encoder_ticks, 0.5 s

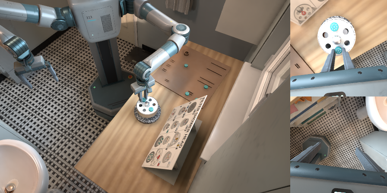R joints -16 125 19 122 -61 72 -142, 445 -405 251, 0 0 -100, 0 -100 0, 128. L joints 90 26 -90 90 -90 90 -103, 647 102 101, 0 -1 -100, 21 -98 1, 25. Torso joints 685. Base. Camera 1245 -96 1088, -52 18 -84, 35 94 -1
1867,3470,2262,3439,1355,2872,438,128,3073,2339,1024,3075,1024,3067,875,25,685,0,0,2048

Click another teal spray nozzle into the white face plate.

1868,3471,2262,3439,1355,2873,437,128,3076,2339,1025,3075,1027,3071,875,14,685,0,0,2048
